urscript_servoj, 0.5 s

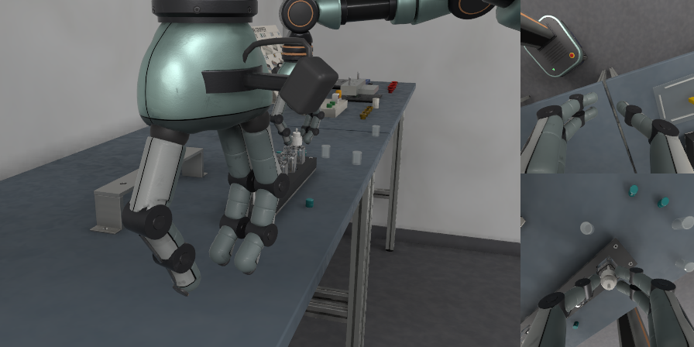R joints -13 36 100 35 -85 150, 356 -415 929, 0 0 -100, -81 -58 0, 21, tips 0 -18 145, 12 19 146, -12 20 146. L joints 2 22 107 23 -108 -120, 421 333 1013, 0 0 -100, 60 80 0, 26, tips 0 22 146, 12 -21 146, -12 -21 147. Torso joints 925. Base. Camera 374 656 1164, 5 -96 -28, -100 -5 0
servoj([-0.2234, 0.6354, 1.7368, 0.6174, -1.4831, 2.6194]) # right
rq_move(213) # right
set_thumb([0.000, -0.018, 0.145]) # right
set_index([0.012, 0.019, 0.146]) # right
set_middle([-0.012, 0.020, 0.146]) # right
servoj([0.0366, 0.3808, 1.8644, 0.4020, -1.8771, -2.1019]) # left
rq_move(203) # left
set_thumb([0.000, 0.022, 0.146]) # left
set_index([0.012, -0.021, 0.146]) # left
set_middle([-0.012, -0.021, 0.147]) # left
set_torso([0.925])
set_base([0.000, 0.000, 0.0000])

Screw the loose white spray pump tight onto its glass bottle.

servoj([-0.2351, 0.6406, 1.7502, 0.6186, -1.4808, 1.5053]) # right
rq_move(207) # right
set_thumb([0.000, -0.022, 0.145]) # right
set_index([0.012, 0.020, 0.146]) # right
set_middle([-0.012, 0.021, 0.146]) # right
rq_move(202) # left
set_thumb([0.000, 0.022, 0.145]) # left
set_base([0.000, 0.000, 0.0002])
